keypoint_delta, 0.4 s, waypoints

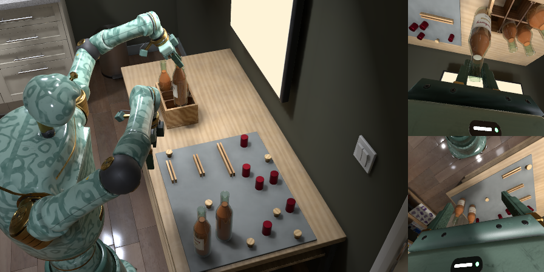R -175 980 949, 0 100 0, -2 0 100, 110. L -110 977 1435, 48 87 12, -24 0 97, 28. Base. Camera 2161, -1 69 72, 100 1 0

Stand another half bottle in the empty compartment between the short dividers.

R499500499501500501501500501 L444514604500500495498500516 B500500500
